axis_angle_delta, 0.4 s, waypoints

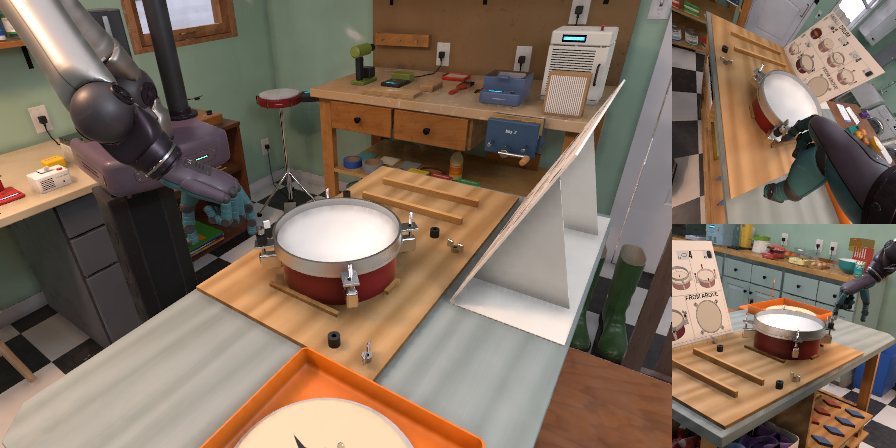R 470 -48 119, 0 0 -100, 54 84 0, 52, tips 15 1 125, 14 93 125, 6 44 74, -10 40 65, -21 39 58. Base. Camera 1039 -318 469, -64 58 -50, 69 72 -5

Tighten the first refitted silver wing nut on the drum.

position: -1.5 1.0 0.0; rotation: -0.06 0.28 0.96 0.2; gripper: 5.5; thumb: 0.0 -0.2 0.0; index: 0.1 0.4 -0.1; middle: 0.0 0.0 0.0; ring: 0.0 0.0 0.1; little: 0.0 0.0 0.1
base: 0.0 0.0 0.0
